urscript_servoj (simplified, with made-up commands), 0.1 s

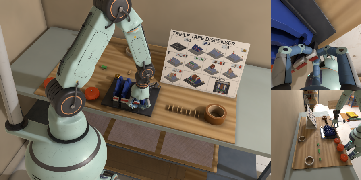R joints 38 25 132 21 23 103, 257 -201 59, -2 9 -100, -95 -32 -1, 10, tips 0 -19 130, 9 6 130, -8 6 131. Torso joints 280. Base. Camera -612 -445 1035, 69 21 -69, 32 -95 3
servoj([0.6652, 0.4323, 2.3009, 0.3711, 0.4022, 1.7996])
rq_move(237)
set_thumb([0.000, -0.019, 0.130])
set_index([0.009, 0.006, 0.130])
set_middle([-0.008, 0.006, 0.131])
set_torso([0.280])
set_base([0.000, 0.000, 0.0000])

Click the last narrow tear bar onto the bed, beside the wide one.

servoj([0.6650, 0.4448, 2.3010, 0.3735, 0.3931, 1.7966])
rq_move(255)
set_thumb([0.000, -0.011, 0.128])
set_index([0.000, 0.001, 0.124])
set_middle([0.002, -0.001, 0.123])
